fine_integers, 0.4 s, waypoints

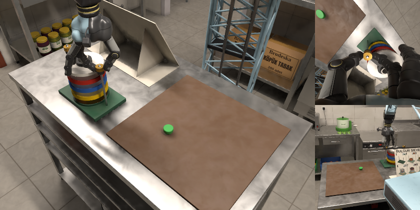R 826 -161 201, 0 0 -100, 52 -85 0, 21, tips 0 -23 176, 30 95 176, 0 21 178, -30 95 176. Base. Camera 1326 393 718, -60 -40 -69, -55 84 -1
82565,-16128,20115,-30197,-8524,30,2124,0,-2319,17557,3034,9453,17615,0,2135,17800,-3034,9501,17614,0,0,0

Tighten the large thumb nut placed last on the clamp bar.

82574,-16126,20100,-30198,-8527,62,2022,0,-2427,17557,3034,9429,17625,0,2236,17798,-3034,9480,17622,3,0,0
